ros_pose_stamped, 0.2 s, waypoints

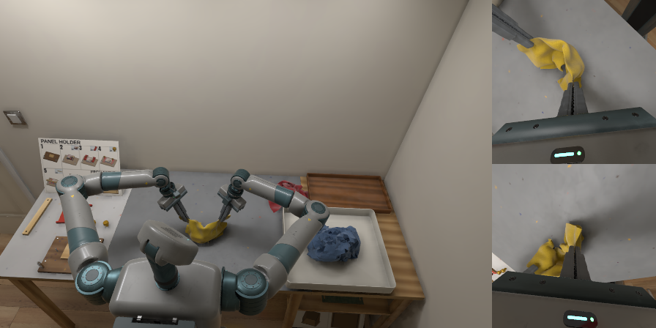R 533 -94 107, -13 33 -94, -63 -75 -18, 3. L 521 78 108, -12 -32 -94, -83 55 -8, 2. Base. Camera -354 -232 1349, 71 2 -70, 5 -100 2
right_pose: {position: {x: 0.5328, y: -0.0943, z: 0.1065}, orientation: {x: -0.929, y: 0.325, z: 0.115, w: 0.136}}
right_gripper: {position: 0.0026}
left_pose: {position: {x: 0.5210, y: 0.0782, z: 0.1076}, orientation: {x: 0.461, y: -0.870, z: 0.115, w: 0.131}}
left_gripper: {position: 0.0024}
base: {forward: 0.0000, left: 0.0000, turn_left: 0.000}

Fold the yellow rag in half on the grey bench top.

right_pose: {position: {x: 0.5294, y: -0.1065, z: 0.1248}, orientation: {x: -0.897, y: 0.414, z: 0.106, w: 0.109}}
right_gripper: {position: 0.0055}
left_pose: {position: {x: 0.5189, y: 0.0875, z: 0.1249}, orientation: {x: 0.518, y: -0.842, z: 0.092, w: 0.115}}
left_gripper: {position: 0.0000}
